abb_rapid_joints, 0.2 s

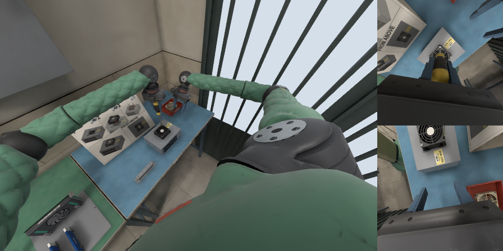R joints 38 64 -46 105 93 -82 -76, 680 -401 164, -11 41 -91, 96 28 1, 66. L joints 74 4 -82 92 74 -96 41, 677 -253 256, 0 -1 -100, -70 -71 1, 29. Torso joints 874. Base. Head -38 50. Camera 125 -55 768, 50 -39 -77, -62 -79 0
T_ROB_R: MoveAbsJ [38.0,64.1,-46.4,104.6,92.8,-82.5,-76.1], vmax, fine, tool0;
T_ROB_R: g_MoveTo 65.8;
T_ROB_L: MoveAbsJ [74.1,4.4,-81.9,92.3,73.8,-96.3,41.3], vmax, fine, tool0;
T_ROB_L: g_MoveTo 28.8;
Set_torso [873.7];
Set_base [0.0,0.0,0.0];
Set_head [-38.0,49.9];

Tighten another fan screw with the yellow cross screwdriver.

T_ROB_L: MoveAbsJ [75.0,4.5,-83.2,92.2,74.9,-95.1,22.3], vmax, fine, tool0;
T_ROB_L: g_MoveTo 0.0;
